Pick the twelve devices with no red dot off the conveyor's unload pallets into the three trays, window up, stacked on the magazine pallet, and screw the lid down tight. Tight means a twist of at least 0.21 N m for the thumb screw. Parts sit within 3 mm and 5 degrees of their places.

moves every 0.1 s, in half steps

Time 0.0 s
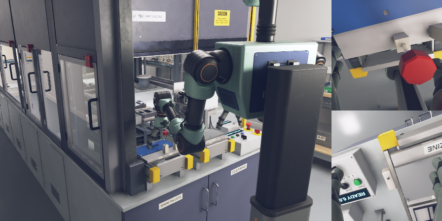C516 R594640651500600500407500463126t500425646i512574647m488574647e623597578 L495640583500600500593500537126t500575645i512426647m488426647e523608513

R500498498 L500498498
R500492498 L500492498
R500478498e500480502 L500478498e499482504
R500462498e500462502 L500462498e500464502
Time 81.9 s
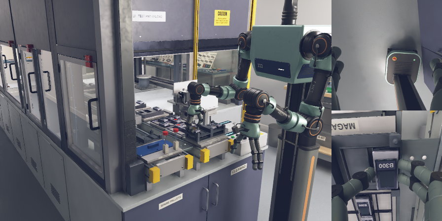C516 R540639632500600500421500438031t500476645i512523646m488523646e609592671 L574619500488599495461500592126t500575645i512426647m488426647e646596532

R502518502
R502514502
R502504500
hold
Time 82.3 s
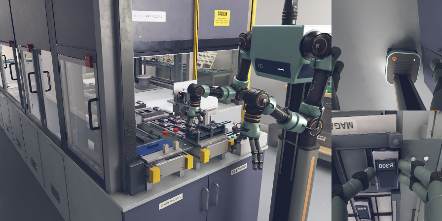C516 R540641633499600500421500438031t500476645i512523646m488523646e609592671 L574619500488599495461500592126t500575645i512426647m488426647e646596532

hold
Rt500508498i500494498m500494498
R502498500t500499500i500499500m500499500
Rt500499500i500502500m500502500
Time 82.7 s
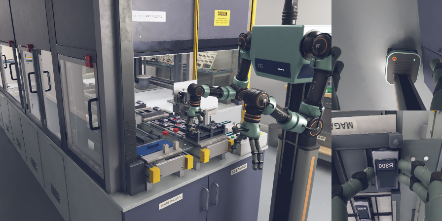C516 R540641633499600500421500438033t500474645i512524646m488524646e609592671 L574619500488599495461500592126t500575645i512426647m488426647e646596532

R502492500t500498500i500503500m500503500
R502472502t500497500i500504500m500504500
R497454505500498500500t500492500i500508500m500508500
R485460521500486500500t500484500i500515500m500516500
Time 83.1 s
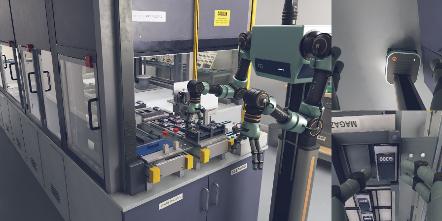C516 R539635633500600500422500437044t500469645i512530646m488530647e607591673 L574619500488599495461500592126t500575645i512426647m488426647e646596532

R475476537500472500500i500515500m500515500
R469492548500466500500t500490500
R466498552500464500500i500505500
R466500552500462500500
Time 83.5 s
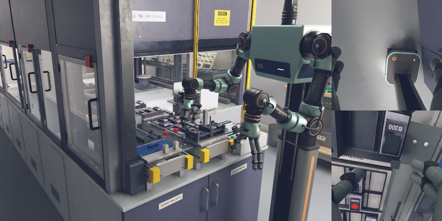C516 R532634644500600500440500420069t500456645i512542646m488543646e600584685 L574619500488599495461500592126t500575645i512426647m488426647e646596532

R468500550500462500500
R468500550500464500500
R466502550500464500500
R466504550500464500500
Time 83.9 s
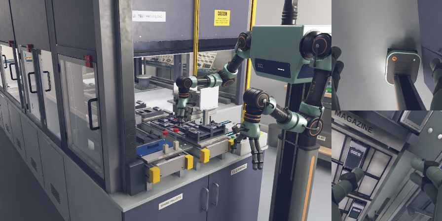C516 R524635654500600500464500407070t500456645i512543647m488543646e594576694 L574619500488599495461500592126t500575645i512426647m488426647e646596532

R466504550500464500500
R468504552500462502500
R468504550500462502500
R468506550500464500500
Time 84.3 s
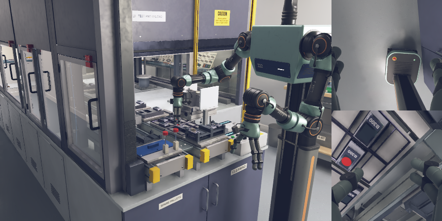C516 R517636665500600500491500400070t500456645i512543647m488543646e589570698 L574619501488599494461500592126t500575645i512426647m488426647e646596532

R467506548500464500500
R466508550500462500500
R468508550502462502500
R469510548502464502500
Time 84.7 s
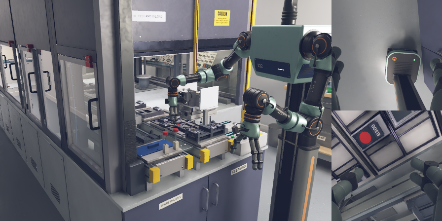C516 R509638676500600500518500402070t500456645i512543647m488543646e585568698 L574619500488599494461500592126t500575645i512426647m488426647e646596532

R469510548500464500500
R469510548500462500500
R469510548502462502500
R469510548502462502500
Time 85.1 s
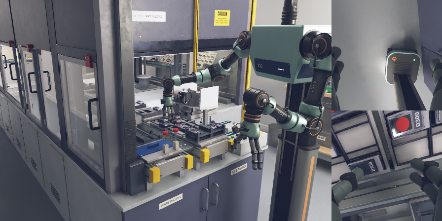C516 R502641686500600500544499410070t500456645i512543647m488543646e580568696 L574619501488599495461500592126t500575645i512426647m488426647e646596532

R469512546500464500500
R475520537500470500500
R484524525502478502500
R493516511502488502500
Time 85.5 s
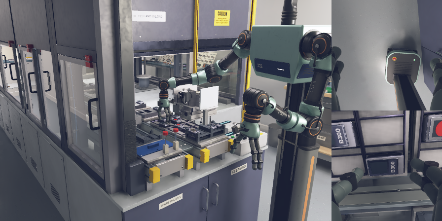C516 R497646694500600499560499420070t500456645i512543647m488543646e574569691 L574619501488599494461500592126t500575645i512426647m488426647e647596532

R499504504
hold
hold
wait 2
R503496497
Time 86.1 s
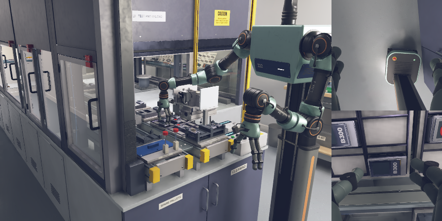C516 R496646694500600500561500421070t500456645i512543647m488543646e574569690 L574619500488599494461500592126t500575645i512426647m488426647e647596532

hold
hold
hold
R502506498500498500500
R503516497502498500500
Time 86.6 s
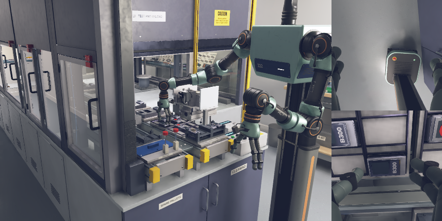C516 R496647694500600500561500421070t500456645i512543647m488543646e574569690 L574619501488599494461500592126t500575645i512426647m488426647e647596532

R503522497502498500500
R502518498
R502510498
hold
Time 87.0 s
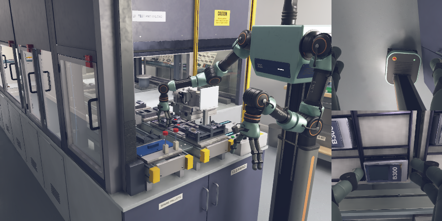C516 R496651693500600500562500421070t500456645i512543647m488543646e573571687 L574619500488599494461500592126t500575645i512426647m488426647e647596532

hold
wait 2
Rt500505500i500495500m500495500
R502498498
Rt500505500i500495500m500495500
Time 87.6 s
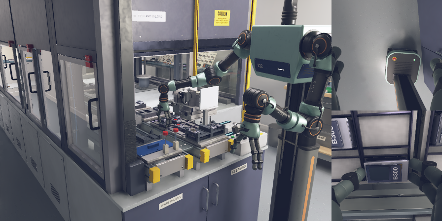C516 R496651693500600500562500421062t500460645i512539647m488539647e573571687 L574619501488599494461500592126t500575645i512426647m488426647e647596532

Rt500505500i500495500m500495500
Rt500501500i500499500m500499500
Rt500507499i500495499m500495499
Rt500513498i500490499m500491499
Rt500518497i500487498m500487498
R502484500
R502462498t500518497i500486498m500486498
R515448487
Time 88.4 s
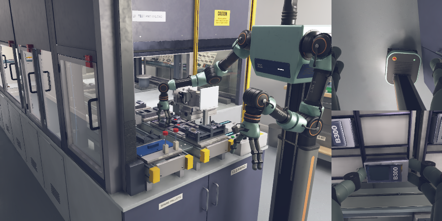C516 R496648693500600501562500421059t500462645i512538646m488538646e574570689 L574619501488599494461500592126t500575645i512426647m488426647e646596532

R541448464
R562456442
R573464430
R576470425
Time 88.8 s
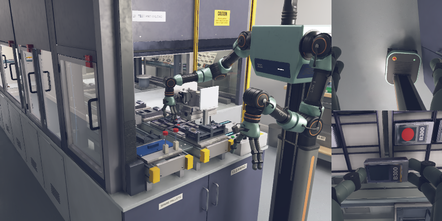C516 R507639683499600501562501421059t500462645i512538646m488537646e584566700 L574619501488599494461500592126t500575645i512426647m488426647e647597532

R575476425
R577478423
R577480423
R576482425
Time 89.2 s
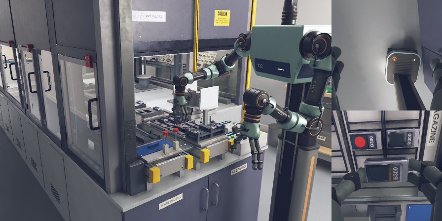C516 R523635667499600501562501422059t500462645i512538646m488537646e591563705 L574619500488599494461500592126t500575645i512426647m488426647e646596532

R577486423
R579488424
R579490424
R574494427
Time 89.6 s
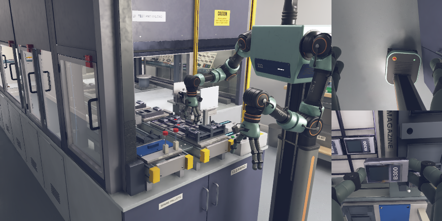C516 R539632651499600501562501421059t500462645i512538646m488537646e600570702 L574619501488599494461500592126t500575645i512426647m488426647e646596532

R574500429
R557512445
R531530470
R511534488
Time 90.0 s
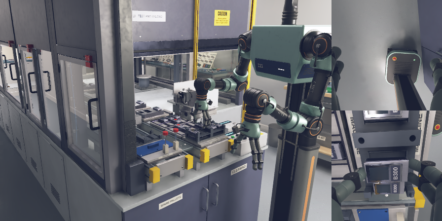C516 R550635640500600500562501421059t500462645i512538646m488537646e613583688 L574619500488599495461500592126t500575645i512426647m488426647e646596532

R502520498
R500506502
hold
hold
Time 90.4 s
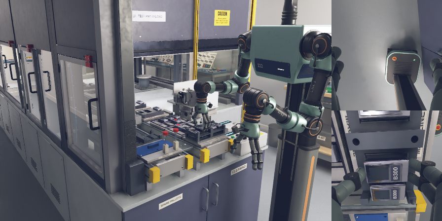C516 R550639640500600500562500421059t500462645i512538646m488537646e615585686 L574619500488599495461500592126t500575645i512426647m488426647e646596532

hold
hold
R502510498
R502520500
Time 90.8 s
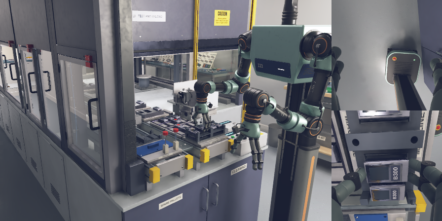C516 R550639640500600500562500421059t500462645i512538646m488537646e615585685 L574619500488599495461500592126t500575645i512426647m488426647e646596532

R504516501
hold
hold
hold
R502498500t500509498i500493499m500493499
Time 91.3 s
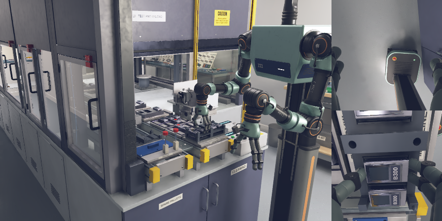C516 R550641640500600500562500421059t500462645i512538646m488537646e616585684 L574619500488599495461500592126t500575645i512426647m488426647e646596532

R502496500498500500500t500499500i500499500m500499500
Rt500498500i500502500m500502500
R502492500t500498500i500503500m500503500
R502478498t500498500i500504500m500504500
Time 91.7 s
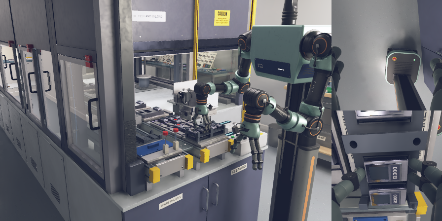C516 R550640640500600500562500421064t500459645i512540646m488540646e615585686 L574619500488599495461500592126t500575645i512426647m488426647e646596532

R502464498
R500472498t500498500
hold
hold
R504498501
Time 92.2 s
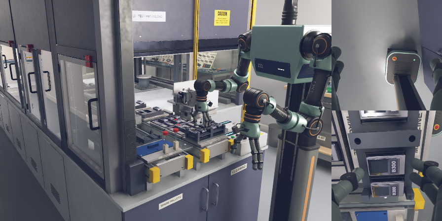C516 R550636640500600500562500421068t500457645i512542646m488542646e613583688 L574619500488599495461500592126t500575645i512426647m488426647e646596532

hold
R500496500500502500500t500504500i500496500m500496500
R489486502500512500500t500512500i500488500m500488500
R474478504502524500500t500512500i500488500m500488500
